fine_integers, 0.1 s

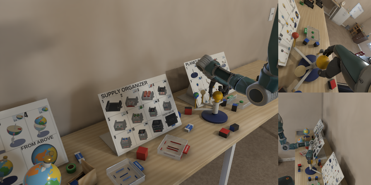R 342 -442 151, 0 0 -100, -72 -70 0, 59, tips 15 10 124, 23 84 125, 7 84 125, -10 40 61, -21 39 55. Base. Camera 66 713 709, 52 -73 -44, -82 -57 -2
34216,-44216,15132,28918,-12174,11,5872,1482,1029,12414,2345,8371,12543,667,8432,12545,-991,4033,6100,-2147,3908,5470,0,0,0

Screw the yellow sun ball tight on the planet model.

34188,-44253,15658,28916,-12177,3,5857,1487,951,12413,2341,8435,12542,611,8345,12546,-997,4055,6241,-2102,3962,5758,-13,5,-6
